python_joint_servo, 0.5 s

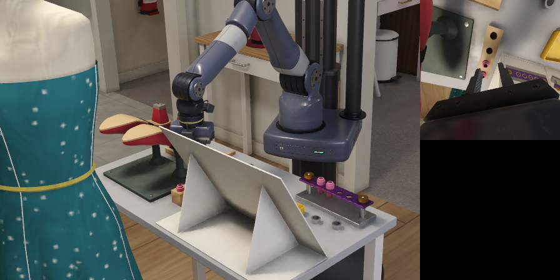R joints 20 44 70 0 66 -24, 557 -175 903, 0 1 -100, -8 100 1, 38. Torso joints 455. Camera 2017 480 1663, -85 -35 -40, -36 93 -6
arm.servo_j([0.341, 0.772, 1.220, 0.007, 1.152, -0.421])
arm.gripper.move(0.038)
torso.move(0.455)

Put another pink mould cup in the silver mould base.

arm.servo_j([0.361, 0.820, 1.205, -0.004, 1.116, -0.522])
